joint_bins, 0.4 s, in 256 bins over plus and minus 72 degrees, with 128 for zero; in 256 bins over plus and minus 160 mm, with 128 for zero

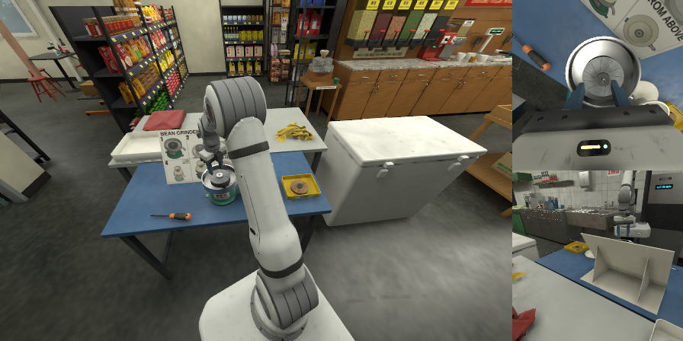R joints 2 30 97 2 50 155, 620 -16 998, 4 3 -100, 37 -93 -1, 49. Torso joints 521. Camera -3 110 1558, 64 -35 -68, -48 -88 0

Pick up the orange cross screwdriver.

123 119 146 154 106 98 150 128
